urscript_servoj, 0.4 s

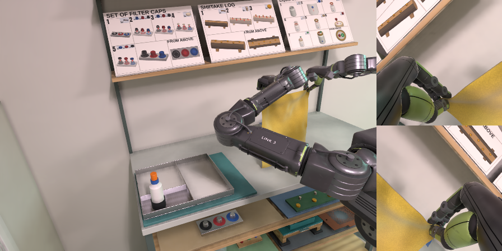R joints 121 40 -92 113 -122 71 -115, 536 -95 366, 49 0 -87, 85 24 47, 0, tips 15 36 124, 24 46 124, 7 48 126, -10 43 56, -22 42 51. L joints 102 39 -69 116 47 -91 65, 532 119 365, 49 2 -87, -87 6 -49, 0, tips 15 -37 124, 25 -47 125, 6 -46 124, -10 -43 56, -22 -42 51. Torso joints 404. Base. Camera -330 694 699, 88 -23 -41, -28 -95 -9
servoj([2.1142, 0.7000, -1.6039, 1.9766, -2.1295, 1.2416, -2.0028]) # right
rq_move(255) # right
set_thumb([0.015, 0.036, 0.124]) # right
set_index([0.024, 0.046, 0.124]) # right
set_middle([0.007, 0.048, 0.126]) # right
set_ring([-0.010, 0.043, 0.056]) # right
set_little([-0.022, 0.042, 0.051]) # right
servoj([1.7773, 0.6732, -1.1965, 2.0238, 0.8140, -1.5961, 1.1325]) # left
rq_move(255) # left
set_thumb([0.015, -0.037, 0.124]) # left
set_index([0.025, -0.047, 0.125]) # left
set_middle([0.006, -0.046, 0.124]) # left
set_ring([-0.010, -0.043, 0.056]) # left
set_little([-0.022, -0.042, 0.051]) # left
set_torso([0.404])
set_base([0.000, 0.000, 0.0000])

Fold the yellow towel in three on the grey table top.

servoj([2.0522, 0.6559, -1.6271, 1.8377, -2.1556, 1.1609, -2.0673]) # right
rq_move(254) # right
set_thumb([0.019, 0.070, 0.107]) # right
set_index([0.018, 0.031, 0.117]) # right
set_middle([0.004, 0.031, 0.114]) # right
set_ring([-0.011, 0.042, 0.056]) # right
set_little([-0.021, 0.041, 0.051]) # right
servoj([1.7275, 0.6413, -1.2192, 1.8913, 0.7633, -1.4951, 1.0771]) # left
set_thumb([0.020, -0.073, 0.106]) # left
set_index([0.018, -0.031, 0.117]) # left
set_middle([0.004, -0.031, 0.115]) # left
set_ring([-0.011, -0.043, 0.056]) # left
set_little([-0.021, -0.041, 0.051]) # left
